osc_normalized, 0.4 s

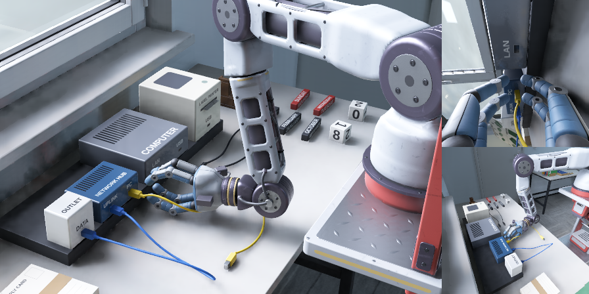R 743 -59 797, 96 26 -8, -9 -1 -100, 18, tips 18 -17 147, 18 17 146, -18 19 146, -18 -18 147. Base. Camera 11 1011 1661, 41 -76 -51, -87 -49 2

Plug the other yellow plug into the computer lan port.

[-0.144, -0.073, 0.245, -0.013, -0.030, 0.017, 0.68, 0.000, 0.000, 0.000, 0.000, 0.006, -0.001, 0.000, -0.008, -0.001, 0.000, 0.007, -0.001, 0.000, 0.000, 0.000]
